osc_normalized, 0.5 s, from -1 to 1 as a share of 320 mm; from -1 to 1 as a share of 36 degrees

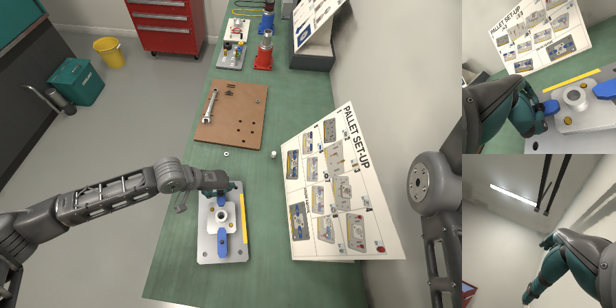R 605 -151 1692, 90 23 -37, 38 -1 92, 96, tips 15 -12 123, 21 106 124, 4 106 125, -13 107 122. L 439 67 952, -1 -9 -100, -41 91 -8, 9, tips 18 -30 106, 18 -63 109, 6 -45 65, -10 -42 57. Base. Head 6 60. Camera 226 7 1598, 49 5 -87, 11 -99 0

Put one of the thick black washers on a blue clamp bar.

[0.000, 0.000, 0.000, 0.000, 0.000, 0.000, -1.00, 0.000, 0.000, 0.000, 0.000, 0.000, 0.000, 0.000, 0.000, 0.000, 0.000, 0.000, 0.000, 0.000, 0.000, 0.000, 0.000, 0.000, 0.000, 0.64, -0.001, 0.025, 0.004, -0.006, -0.040, 0.007, 0.000, 0.002, 0.003, 0.000, 0.000, 0.000, 0.000, 0.000, 0.000, 0.000, 0.000]
